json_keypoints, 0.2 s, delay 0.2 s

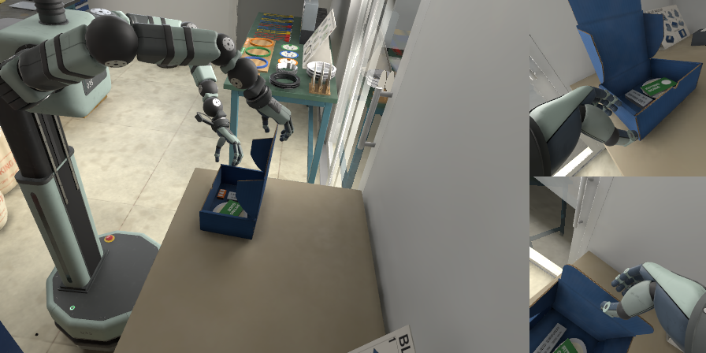R 658 -100 1132, -3 26 -97, 99 -11 -6, 30, tips 13 18 104, 18 60 105, 3 61 105, -10 61 102. L 505 46 904, -10 -58 -81, -94 32 -12, 50, tips 13 -8 105, 18 -71 105, 3 -71 105, -10 -71 102. Base. Camera 633 -926 1628, 1 78 -62, 99 6 9
{"right": {"points": [660.9, -131.6, 1247.4, 632.8, -97.7, 1132.9, 682.8, -103.2, 1130.1], "thumb": [12.9, 17.7, 104.4], "index": [17.5, 60.5, 105.2], "middle": [3.3, 60.8, 105.2], "ring": [-10.3, 60.8, 102.2]}, "left": {"points": [517.1, 115.2, 1000.8, 472.3, 56.9, 899.8, 537.8, 34.2, 907.9], "thumb": [12.7, -8.4, 104.5], "index": [17.6, -70.8, 105.2], "middle": [3.5, -70.7, 105.3], "ring": [-10.1, -70.9, 102.2]}, "base": [0.0, 0.0, 0.000]}

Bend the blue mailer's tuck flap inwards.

{"right": {"points": [657.7, -133.5, 1211.7, 636.4, -100.0, 1097.0, 673.0, -104.0, 1095.0], "thumb": [13.0, 24.1, 104.5], "index": [17.5, 52.3, 105.3], "middle": [3.3, 52.6, 105.3], "ring": [-10.3, 52.7, 102.3]}, "left": {"points": [517.3, 114.2, 997.8, 472.2, 56.2, 896.7, 538.0, 33.5, 904.7], "thumb": [12.8, -8.1, 104.5], "index": [17.5, -71.8, 105.5], "ring": [-10.2, -70.7, 102.2]}, "base": [0.0, -0.3, 0.000]}
